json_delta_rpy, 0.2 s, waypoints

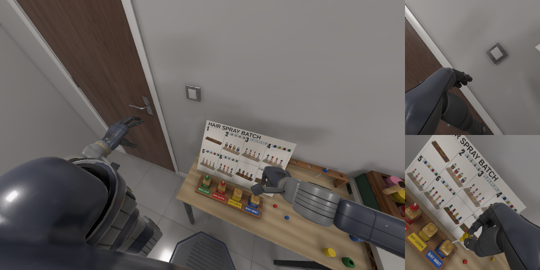R 380 -107 223, 1 -1 -100, 96 27 0, 1, tips 15 36 125, 16 58 126, 7 45 65, -10 43 57, -22 41 52. L 365 452 293, 71 1 -71, -71 -1 -71, 96, tips 15 12 123, 21 -106 124, 4 -106 125, -13 -107 122, -28 -104 102. Base. Camera 105 31 730, 62 26 -74, 39 -92 0

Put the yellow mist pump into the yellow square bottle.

{"right": {"position": {"x": -7.4, "y": 42.9, "z": -1.5}, "rotation": {"roll": 0.0, "pitch": 0.1, "yaw": -1.8}, "grip": 0.00, "thumb": {"thumb_x": 0.4, "thumb_y": 9.2, "thumb_z": -3.3}, "index": {"index_x": 1.6, "index_y": -9.4, "index_z": -3.1}, "middle": {"middle_x": 0.0, "middle_y": 0.1, "middle_z": 0.0}, "ring": {"ring_x": -0.1, "ring_y": 0.2, "ring_z": -0.1}, "little": {"little_x": 0.3, "little_y": 0.0, "little_z": 0.0}}, "left": {"position": {"x": -0.1, "y": 0.1, "z": -0.1}}, "base": {"forward": 0.4, "left": 0.8, "turn_left": 0.0}}
